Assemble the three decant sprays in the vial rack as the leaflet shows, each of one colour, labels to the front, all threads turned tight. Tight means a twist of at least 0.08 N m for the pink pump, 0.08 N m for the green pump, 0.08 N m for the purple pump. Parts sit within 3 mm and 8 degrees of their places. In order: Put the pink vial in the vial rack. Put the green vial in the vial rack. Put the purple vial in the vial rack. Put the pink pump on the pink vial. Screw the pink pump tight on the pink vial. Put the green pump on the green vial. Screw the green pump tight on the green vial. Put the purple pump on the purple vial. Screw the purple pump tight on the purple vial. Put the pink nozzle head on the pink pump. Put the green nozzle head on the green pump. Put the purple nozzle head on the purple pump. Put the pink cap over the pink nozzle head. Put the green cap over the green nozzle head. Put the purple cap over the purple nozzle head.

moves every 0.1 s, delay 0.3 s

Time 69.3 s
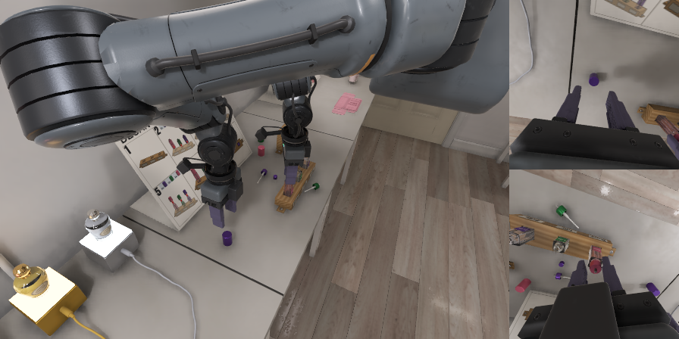C540 R526637405501600498507498400029e521523465 L483635365501600500547500588046e464523306

R500500500500448500500e500500499
R500500500500448500500e500500499
R500500500500448500500e501503503
R500500500500448500500
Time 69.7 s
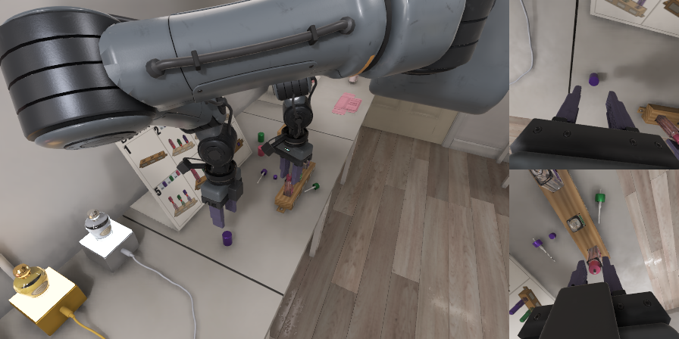C540 R526637405502600499577498436029e521524465 L483635365501600500547500588046e464523306

R500500500500448500500e500499502
R499500500500448500500e500499501
R500500500500448500500e501502502
R500500500500448500500
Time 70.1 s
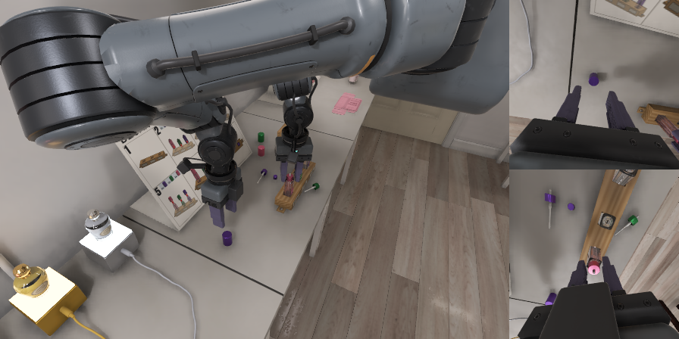C540 R527637405501600501599499510029e521523464 L483635365501600500547500588046e464523306

R500500500500452499500
R500500500500470500500
R500500500500490500500
hold
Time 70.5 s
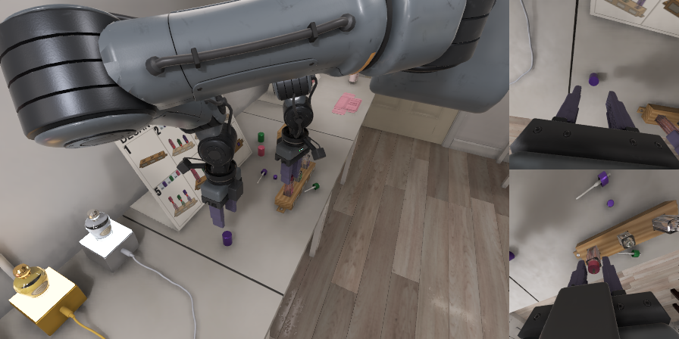C540 R527637405501600502563498578029e521523464 L483635366501600500547500588046e464523307

R500499500
R500499500500500500497
hold
hold
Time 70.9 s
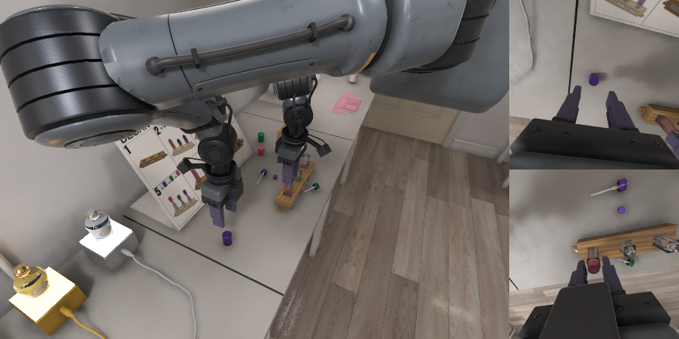C540 R527637405501600502548498588029e520520462 L483635365501600500547500588046e464523307

hold
R500500500500500500497
hold
R500500500500500500497
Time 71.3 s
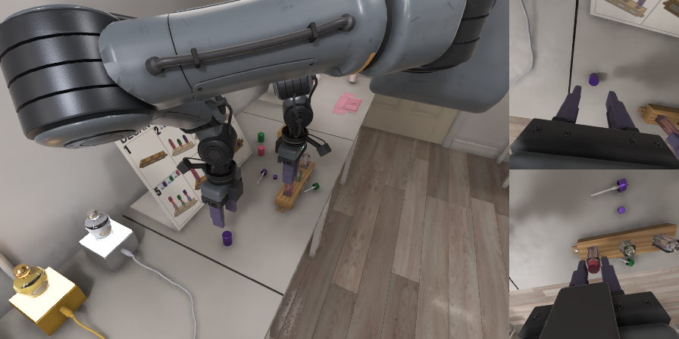C540 R527636405501600502548498588026e520520462 L483635365501600500547500588046e464523307

hold
R500500500500500500497
hold
R500500500500500500497
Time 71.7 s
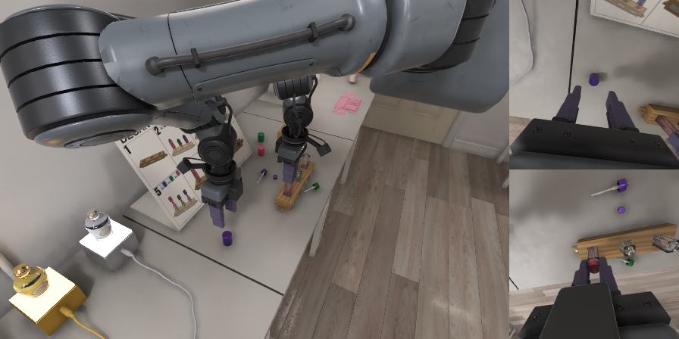C540 R527636405501600502548498588021e520520462 L483635365501600500547500588046e464523307

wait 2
R500500500500523500500
R500501500500545500500
R500501501500552500500
R500501501500553500500
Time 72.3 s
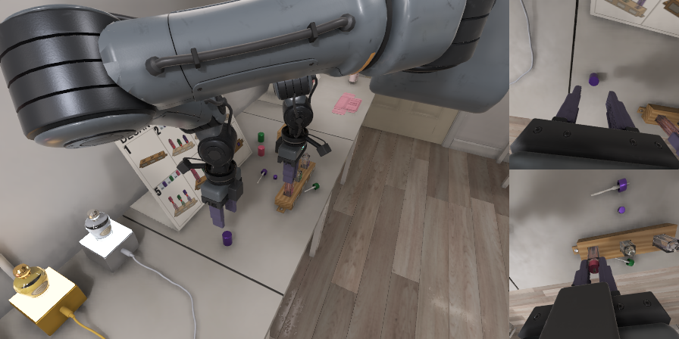C540 R527636405500600502552498585019e520520462 L483635365501600500547500588046e464523307

R500501501500554500500
R500501500500553500500
R500501500500553500500
R500501500500553500500
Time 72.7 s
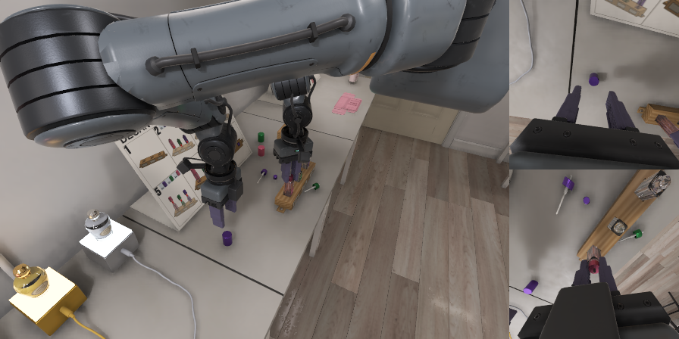C540 R527637405502600501598498522019e523527467 L483635365501600500547500588046e464523307

R500501500500553500500
R500501500501553500500
R500501500501553500500e502508501
R500501500500550500500e500501500
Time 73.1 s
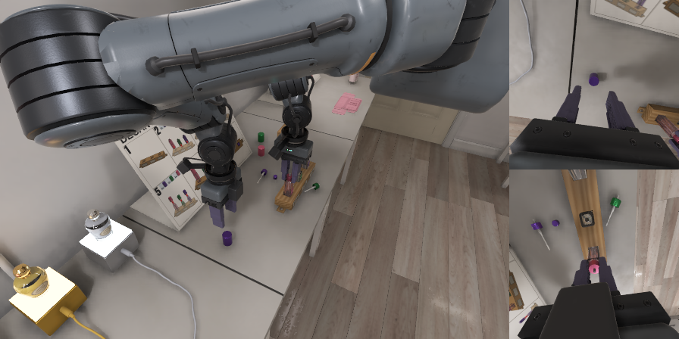C540 R526637404502600499583498444019e526535471 L483635365501600500547500588046e464523307

R500501501500530500500
R500501501500510500500
hold
hold
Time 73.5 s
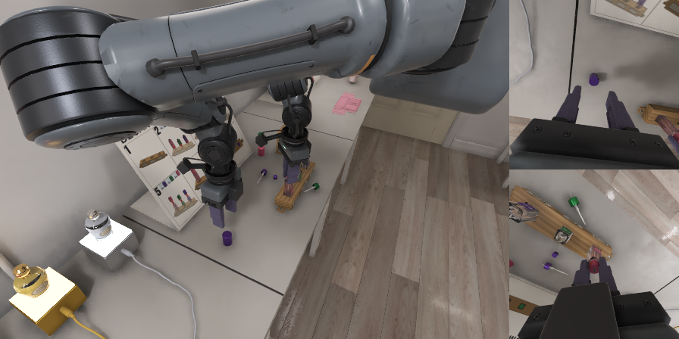C540 R526637404501600498523498403019e527539472 L483635365501600500547500588046e464523306

R500501500501521500496e498498498
R500501500501543500500e498498498
R500501501500550500500e500500499
R500501501500551500500e500499500
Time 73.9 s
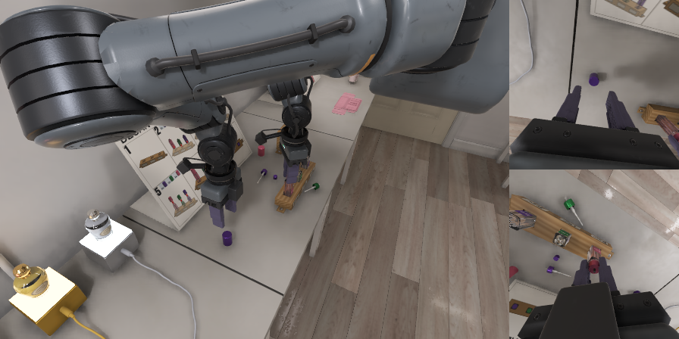C540 R526637405501600498514498401019e528539473 L483635365501600500547500588046e464523306

R500501501500551500500
R499502501501551500505e499500498
R499501501501551500500e498498497
R499501501501551500500e499499499
